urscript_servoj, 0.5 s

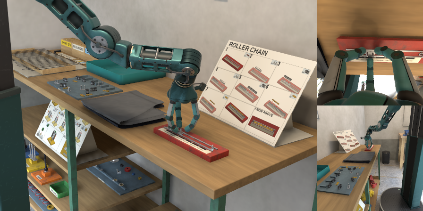R joints 71 40 48 38 -101 73, 299 -434 43, 0 0 -100, -77 -63 0, 26, tips 0 -21 153, 18 11 153, -19 11 153. Torso joints 763. Base. Camera -835 -966 551, 83 45 -33, 49 -87 3
servoj([1.2388, 0.6949, 0.8431, 0.6600, -1.7681, 1.2715])
rq_move(210)
set_thumb([0.000, -0.021, 0.153])
set_index([0.018, 0.011, 0.153])
set_middle([-0.019, 0.011, 0.153])
set_torso([0.763])
set_base([0.000, 0.000, 0.0000])

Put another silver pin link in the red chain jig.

servoj([1.2378, 0.6817, 0.9549, 0.6752, -1.8453, 1.3362])
set_index([0.018, 0.010, 0.153])
set_base([0.000, 0.000, 0.0002])
